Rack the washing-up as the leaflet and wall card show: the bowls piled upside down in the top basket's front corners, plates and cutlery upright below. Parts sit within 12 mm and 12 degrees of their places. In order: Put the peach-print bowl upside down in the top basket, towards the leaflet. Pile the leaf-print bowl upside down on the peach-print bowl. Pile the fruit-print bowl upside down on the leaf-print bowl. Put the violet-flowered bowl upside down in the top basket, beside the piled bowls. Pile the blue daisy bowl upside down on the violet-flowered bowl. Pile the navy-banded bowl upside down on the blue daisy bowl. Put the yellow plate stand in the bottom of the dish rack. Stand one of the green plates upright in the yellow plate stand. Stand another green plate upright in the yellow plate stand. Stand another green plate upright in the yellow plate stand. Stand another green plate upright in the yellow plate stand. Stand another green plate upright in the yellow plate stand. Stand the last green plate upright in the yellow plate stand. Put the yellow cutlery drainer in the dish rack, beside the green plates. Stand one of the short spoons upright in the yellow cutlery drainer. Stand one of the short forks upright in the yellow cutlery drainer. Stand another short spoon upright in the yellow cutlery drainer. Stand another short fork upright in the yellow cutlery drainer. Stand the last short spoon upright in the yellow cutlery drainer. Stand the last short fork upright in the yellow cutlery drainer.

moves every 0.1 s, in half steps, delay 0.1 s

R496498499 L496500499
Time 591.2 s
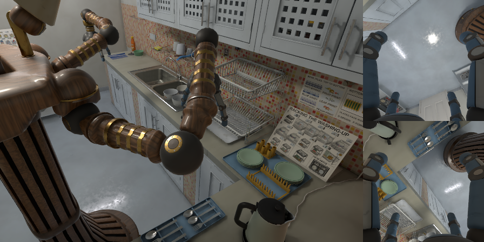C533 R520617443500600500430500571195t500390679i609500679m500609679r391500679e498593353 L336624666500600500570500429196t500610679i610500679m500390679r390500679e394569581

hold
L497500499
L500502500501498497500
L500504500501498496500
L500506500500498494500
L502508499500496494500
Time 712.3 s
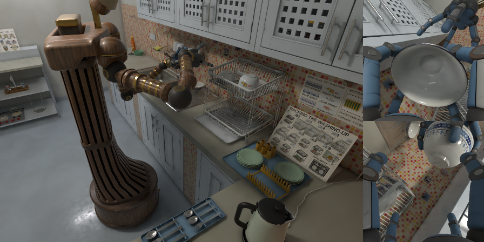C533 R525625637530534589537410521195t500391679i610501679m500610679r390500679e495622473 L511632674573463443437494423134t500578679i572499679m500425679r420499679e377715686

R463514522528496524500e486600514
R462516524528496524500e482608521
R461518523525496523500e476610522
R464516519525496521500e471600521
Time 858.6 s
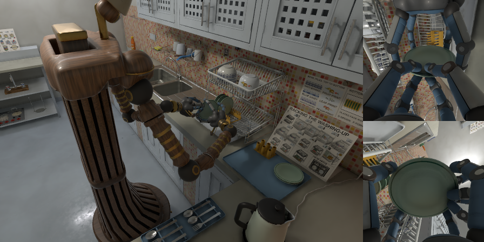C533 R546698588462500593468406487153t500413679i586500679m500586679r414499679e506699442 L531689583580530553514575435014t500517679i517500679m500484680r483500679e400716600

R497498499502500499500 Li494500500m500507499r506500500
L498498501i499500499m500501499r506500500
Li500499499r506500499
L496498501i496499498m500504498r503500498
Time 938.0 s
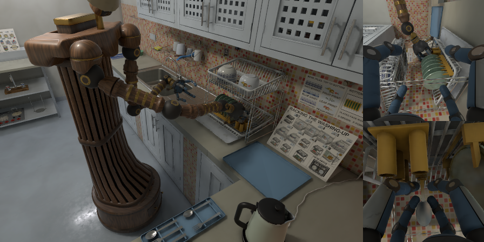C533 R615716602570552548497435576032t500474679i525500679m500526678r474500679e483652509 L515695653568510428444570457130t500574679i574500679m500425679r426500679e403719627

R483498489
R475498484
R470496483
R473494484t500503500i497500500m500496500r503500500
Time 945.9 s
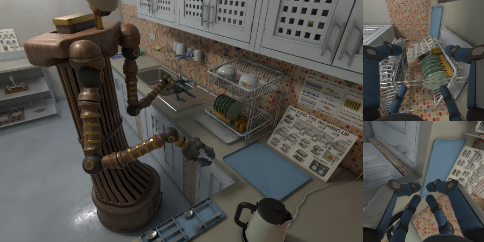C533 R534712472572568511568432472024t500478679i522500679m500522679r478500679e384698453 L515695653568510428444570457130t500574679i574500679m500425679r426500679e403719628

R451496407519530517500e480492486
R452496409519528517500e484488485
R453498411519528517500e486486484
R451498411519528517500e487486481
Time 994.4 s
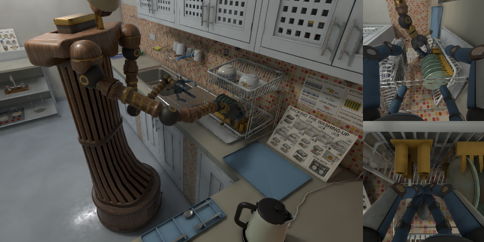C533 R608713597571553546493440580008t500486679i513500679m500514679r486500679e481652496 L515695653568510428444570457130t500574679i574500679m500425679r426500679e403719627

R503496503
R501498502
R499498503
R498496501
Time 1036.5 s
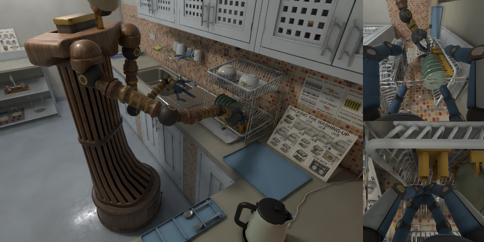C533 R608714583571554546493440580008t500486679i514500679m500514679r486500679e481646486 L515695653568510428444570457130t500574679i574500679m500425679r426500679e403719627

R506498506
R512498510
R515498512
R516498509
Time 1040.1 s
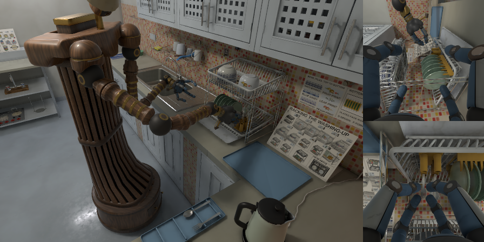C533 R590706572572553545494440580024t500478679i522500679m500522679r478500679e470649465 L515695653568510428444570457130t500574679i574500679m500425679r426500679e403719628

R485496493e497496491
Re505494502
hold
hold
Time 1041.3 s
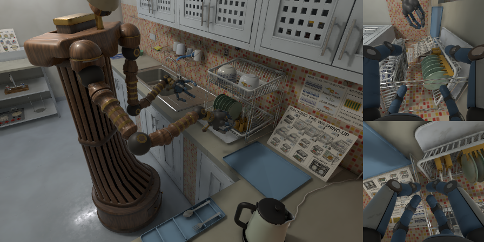C533 R574702542577554535525425561025t500478679i522500679m500522679r478500679e444665447 L515695653568510428444570457130t500574679i574500679m500425679r426500679e403719627

R455488412521528511500e425536470
R456488414521528511500e429532475
R457488416521530511500e430528478
R457490416521530511500
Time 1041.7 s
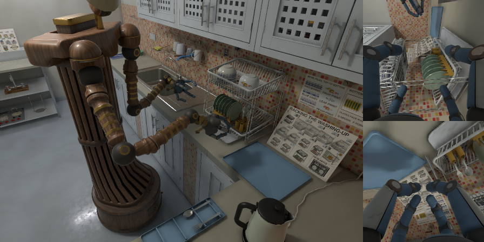C533 R565699523579555527543419540025t500478679i522500679m500522679r478500679e427672441 L515695653568510428444570457130t500574679i574500679m500425679r426500679e403719628

R457492416521528511500
R459494417522528513500
R461492421522528513500e450516491
R466490423520530514500e459510492
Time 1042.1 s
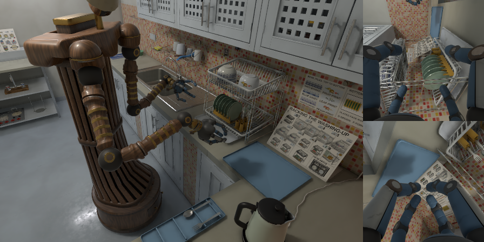C533 R556698504579558519556419516025t500478679i522500679m500522679r478500679e413678438 L515695653568510428444570457130t500574679i574500679m500425679r426500679e403719628

R468488422520530514500e462510495
R466490425520528514500e464510496
R467492427519528512500e468510499
R472496429519528512500e474506499
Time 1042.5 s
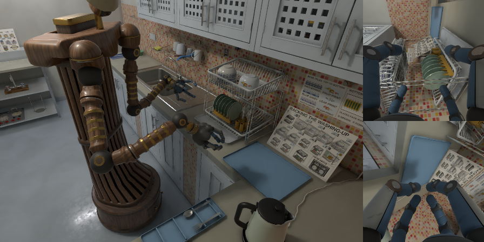C533 R549696487576563512564424490025t500478679i522500679m500522679r478500679e404681438 L515695652568510428444570457130t500574679i574500679m500425679r426500679e403719628

R475498430520530514500e480504499
R474498435520530514500
R474498435520528514500
R472500436520528514500
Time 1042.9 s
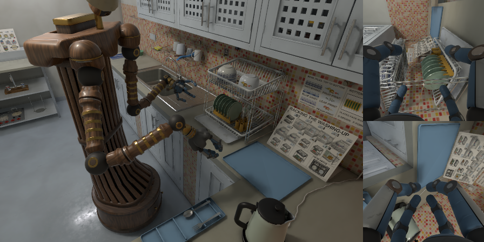C533 R543696471572570506566435463025t500478679i522500679m500522679r478500679e399682438 L515695652568510428444570457130t500574679i574500679m500425679r426500679e403719628

R473500437520528514500e490498495
R474502441520528514500e494496494
R475504443520528514500e495498498
R478510446520528514500e499498498
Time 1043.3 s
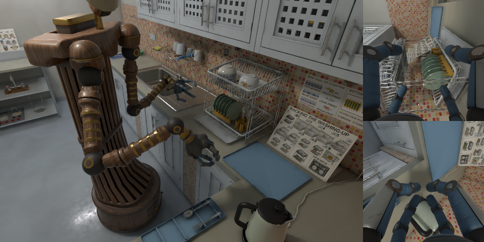C533 R537697457565576503562450440025t500478679i522500679m500522679r478500679e396682438 L515695652568510428444570457130t500574679i574500679m500425679r426500679e403719628

R482512449520528514500e504498499
R482514456518528515500e504500501
R479516461518528515500e505500502
R479520461517528513500e504500501
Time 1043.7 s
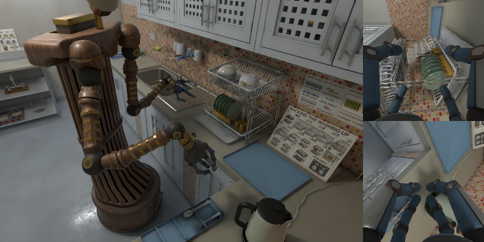C533 R532701446557582502551467421025t500478679i522500679m500522679r478500679e396682438 L515695652568510428444570457130t500574679i574500679m500425679r426500679e403719627

R482522462519528512500
R482522462520530514500
R481522466519528517500
R483526470518528515500
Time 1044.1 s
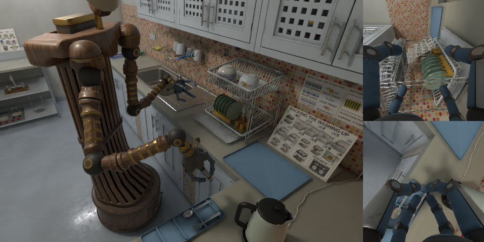C533 R528707438548588504535485407025t500478679i522500679m500522679r478500679e398683438 L515695652568510428444570457130t500574679i574500679m500425679r426500679e403719628

R485528469518528515500
R485530471518528515500
R487528475520528514500e512496498
R485530476520528514500e512494498
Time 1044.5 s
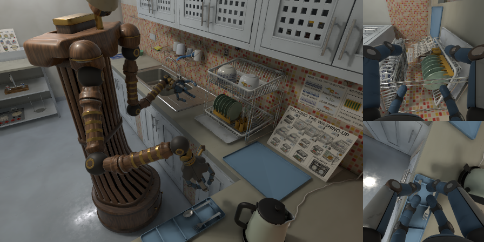C533 R525714431540591509514503401025t500478679i522500679m500522679r478500679e400683439 L515695652568510428444570457130t500574679i574500679m500425679r426500679e403719628

R486528473518528515500e513496500
R487528475518528515500e515496501
R487530477517526513500e515496501
R489534481515522512500
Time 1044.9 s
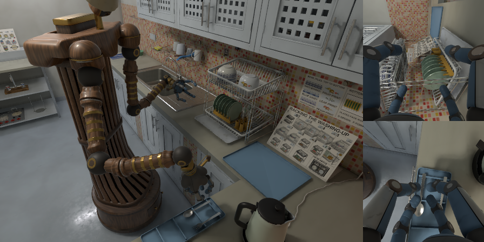C533 R522721425532594515492518402025t500478679i522500679m500522679r478500679e402683439 L515695652568510428444570457130t500574679i574500679m500425679r426500679e403719627

R489540487512518509500
R493546492506512506500
R495546498503506503500
R496528501
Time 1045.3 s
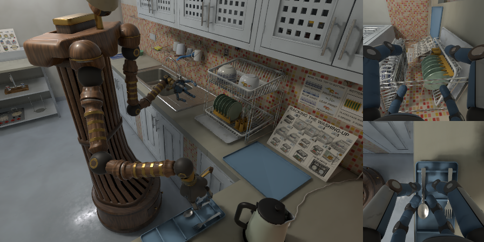C533 R521732423528594519481524405025t500478679i522500679m500522679r478500679e403685442 L515695652568510428444570457130t500574679i574500679m500425679r426500679e403719627

hold
hold
hold
hold
hold
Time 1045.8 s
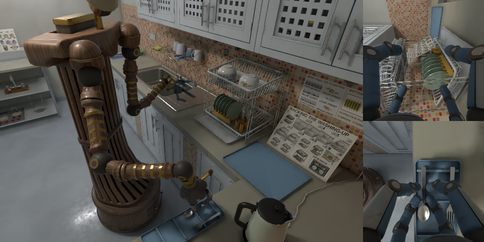C533 R520733423529594518481524405025t500478679i522500679m500522679r478500679e403686442 L515695652568510428444570457130t500574679i574500679m500425679r426500679e403719627

R501498504
hold
R501498504
hold
hold
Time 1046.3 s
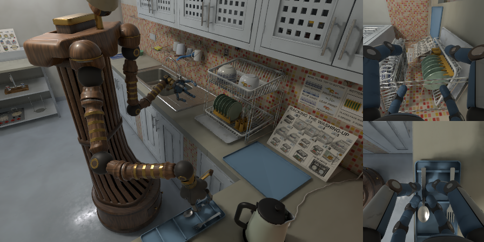C533 R521733423529594518481524405025t500478679i522500679m500522679r478500679e403685442 L515695652568510428444570457130t500574679i574500679m500425679r426500679e403719627

hold
R499512503
R499526503500502500500e499504503
R500526500
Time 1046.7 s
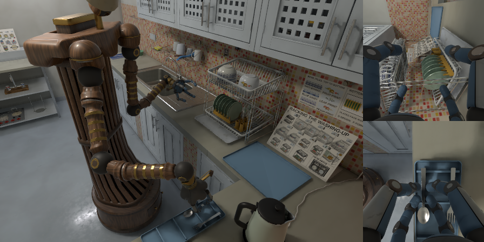C533 R521736424529594518481524405025t500478679i522500679m500522679r478500679e403686443 L515695652568510428444570457130t500574679i574500679m500425679r426500679e403719627

R502518495499504498500
R502514495499506498500
R504510494500506500500
R504506494500506500500
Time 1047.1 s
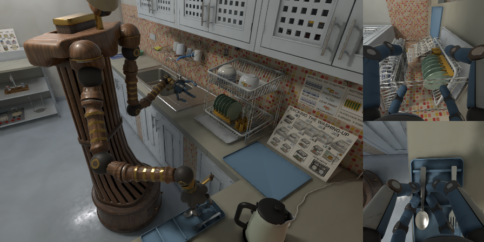C533 R522740422530594517477524406025t500478679i522500679m500522679r478500679e404687444 L515695652568510428444570457130t500574679i574500679m500425679r426500679e403719628

R504506494500508500500
R501504497
hold
hold
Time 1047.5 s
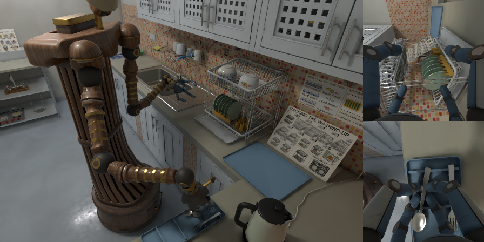C533 R523741421530594516474525407024t500478679i522500679m500521678r478500679e404687444 L515695652568510428444570457130t500574679i574500679m500425679r426500679e403719628

Rt500505500i494500499m500496500r504500500
hold
Rt500505500i494500500r504500501
Rt500505500i495500500m500496500r502501500
Rt500505500i501500500m500501500r499501500
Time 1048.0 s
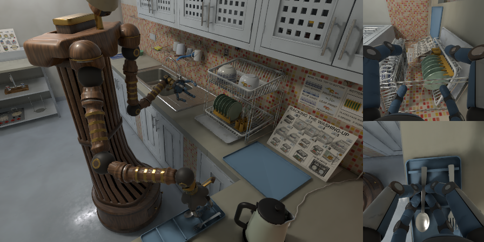C533 R523741421530594516474525407016t500483679i517500679m500518679r482499679e404687444 L515695652568510428444570457130t500574679i574500679m500425679r426500679e403719628

Rt500501499i497500498m500498499r503501498
Rt500503497i493500496m499494496r508501496
hold
R498498501i495499498m499495498r505500498
Rt500501499r505501498
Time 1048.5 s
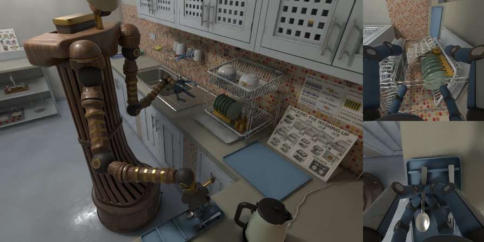C533 R523741421530594516474525407012t500486678i515501678m501517678r483499678e404687444 L515695652568510428444570457130t500574679i574500679m500425679r426500679e403719628

hold
R497498503m499496498
Rr505502498
hold
Rr506502497
R498498501i496499498m498495498
Rr506503497
R498500501m498495497
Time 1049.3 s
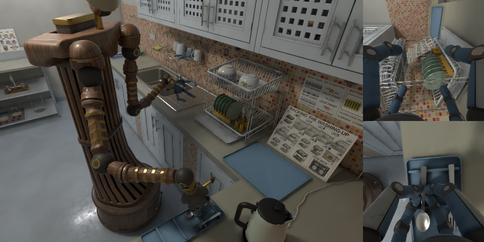C533 R522741421530594516474525407011t500485677i515500678m501516678r483499678e404687444 L515695652568510428444570457130t500574679i574500679m500425679r426500679e403719628

R499498503
R499492503
R499482503
R499468503
R497458503m497496498
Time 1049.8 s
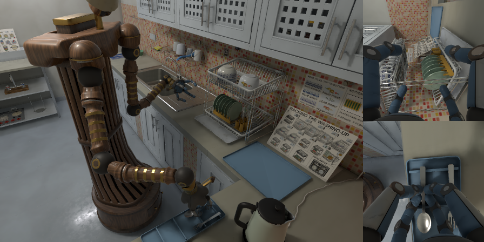C533 R522739421530594516474525407011t500485677i514500678m501516678r483499678e404687444 L515695652568510428444570457130t500574679i574500679m500425679r426500679e403719628

R499452503e501484485
R498462501t500501500i498499499
R499482503
Rm496495498
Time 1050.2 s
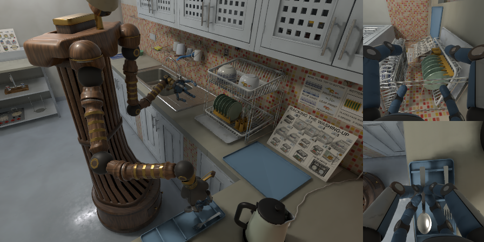C533 R522731421530594516474524407011t500485678i514500678m501516678r483499678e404684441 L515695652568510428444570457130t500574679i574500679m500425679r426500679e403719628

R499498503
hold
R498480511499492498500t500500501i500499500m497497498r505503497
R495452527497478497500
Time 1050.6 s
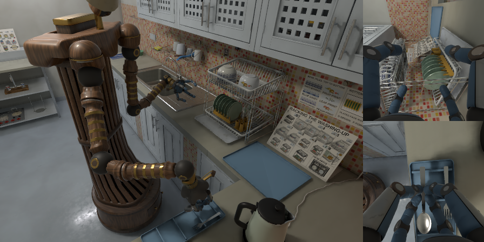C533 R522731421530594517475525406011t500486678i514500678m501516678r483499678e404684441 L515695652568510428444570457130t500574679i574500679m500425679r426500679e403719628

R490442542494468494500
R488452553491468486500t500500499e477506500
R486466560488470483500i499499499m497496498
R485472563487472481500t500501499i498499499m497495497r506503497
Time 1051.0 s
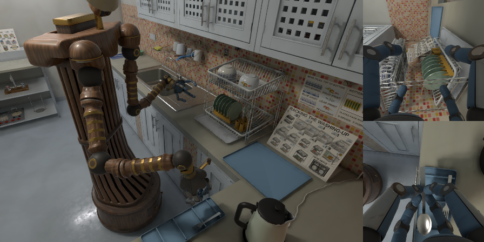C533 R520720430534593517498519402011t500486678i514500678m501516678r484499678e399686441 L515695652568510428444570457130t500574679i574500679m500425679r426500679e403719628

R485478565486474479500
R485480563486474479500m496495497e462532529
R485480563486472479500m496496498e463528526
R486482562484472480500i499500499e466528529
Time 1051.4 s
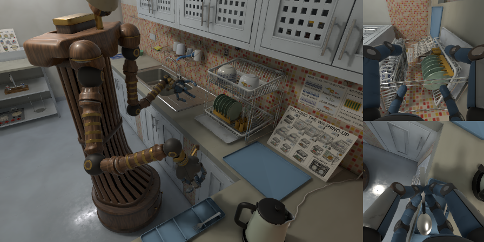C533 R518715444545588515520506402010t500486678i514500678m501516677r484499678e390693448 L515695652568510428444570457130t500574679i574500679m500425679r426500679e403719628

R488484562484472480500e469528532
R489484564484474480500e471526532
R492484567484474480500i499500500e472526534
R493486569482474481500e476524532
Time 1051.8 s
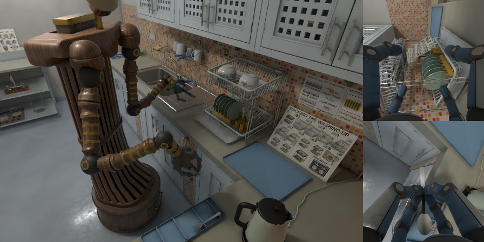C533 R516712458555582514540489409010t500486678i514500677m501516677r484499678e383700456 L515695652568510428444570457130t500574679i574500679m500425679r426500679e403719628

R496486572481474482500e479520531
R497486573481474482500t500501499i496500498m499496498r505501498e482518528
R499486573481474483500e484514525
R503490571481476483500e486512520
